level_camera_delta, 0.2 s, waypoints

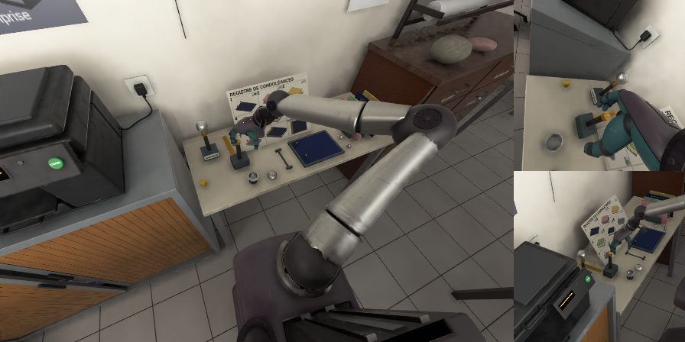R -46 571 520, 0 100 1, -95 0 32, 73, tips 15 2 124, 24 91 125, 6 91 126, -10 40 66, -22 39 60. Camera 776, 0 82 57, 100 0 0

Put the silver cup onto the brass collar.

R521512467500500500499t500500500i500500500m500500500r500500500l500500500
